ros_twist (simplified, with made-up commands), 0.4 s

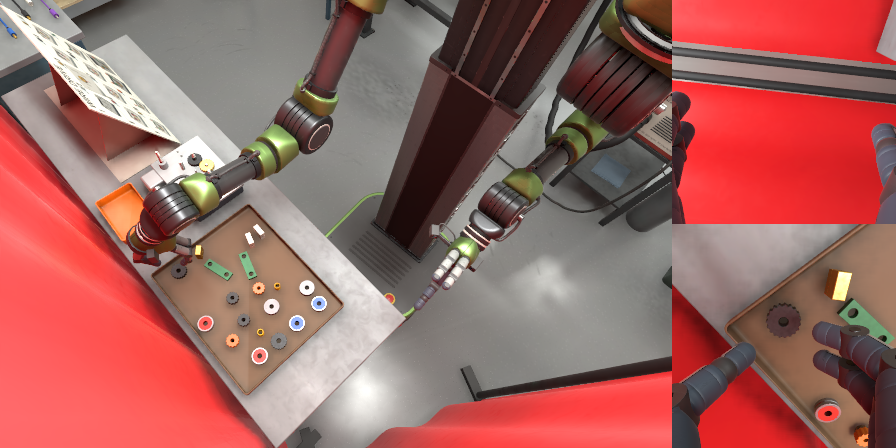R 654 -270 936, -2 0 -100, -82 57 2, 41, tips 0 -30 145, 12 29 147, -12 29 147. L 361 216 1070, 100 0 7, 7 0 -100, 126, tips 0 75 145, 12 -74 147, -12 -74 147. Base. Camera 694 193 1857, -36 -24 -90, -67 74 7

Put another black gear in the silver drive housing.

right_twist: {linear: {x: 0.004, y: 0.002, z: -0.024}, angular: {x: 0.00, y: 0.00, z: 0.00}}
right_gripper: {position: 0.042}
right_thumb: {thumb_x: 0.000, thumb_y: 0.000, thumb_z: 0.000}
right_index: {index_x: 0.000, index_y: 0.000, index_z: 0.000}
right_middle: {middle_x: 0.000, middle_y: 0.000, middle_z: 0.000}
left_twist: {linear: {x: -0.001, y: 0.000, z: 0.000}, angular: {x: 0.00, y: 0.00, z: 0.00}}
left_gripper: {position: 0.126}
left_thumb: {thumb_x: 0.000, thumb_y: 0.000, thumb_z: 0.000}
left_index: {index_x: 0.000, index_y: 0.000, index_z: 0.000}
left_middle: {middle_x: 0.000, middle_y: 0.000, middle_z: 0.000}
cmd_vel: {linear: {x: 0.000, y: 0.000}, angular: {z: 0.000}}
